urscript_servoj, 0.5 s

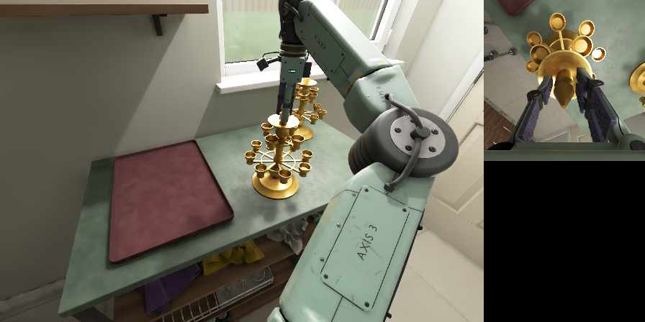R joints 48 115 -73 62 -74 116 -60, 777 -128 276, 0 0 -100, 99 -15 0, 36. Torso joints 618. Base. Camera 242 -1 520, 79 -1 -62, -1 -100 0
servoj([0.8300, 2.0076, -1.2771, 1.0816, -1.2909, 2.0208, -1.0427])
rq_move(179)
set_torso([0.618])
set_base([0.000, 0.000, 0.0000])

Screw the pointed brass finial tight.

servoj([0.8315, 2.0106, -1.2804, 1.0842, -1.2886, 2.0176, -2.0734])
set_base([0.000, 0.000, 0.0001])
